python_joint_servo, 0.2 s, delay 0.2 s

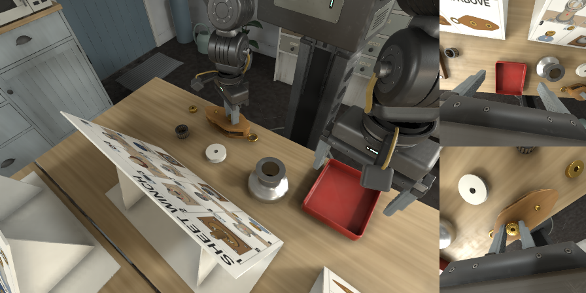R joints 115 -10 -127 101 -46 16 -142, 450 17 58, 0 0 -100, -31 -95 0, 26. L joints 121 44 -116 98 -84 21 140, 524 372 193, 0 0 -100, 0 -100 0, 110. Torso joints 723. Base. Camera 795 387 546, -39 -50 -78, -73 68 -8
right.servo_j([2.004, -0.166, -2.212, 1.771, -0.798, 0.288, -2.486])
right.gripper.move(0.026)
left.servo_j([2.113, 0.776, -2.026, 1.711, -1.460, 0.366, 2.439])
left.gripper.move(0.110)
torso.move(0.723)
base.move(0.000, 0.000, 0.000)

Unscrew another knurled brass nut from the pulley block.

right.servo_j([2.027, -0.190, -2.259, 1.778, -0.733, 0.294, -2.864])
right.gripper.move(0.000)
left.servo_j([2.113, 0.775, -2.027, 1.709, -1.460, 0.367, 2.437])
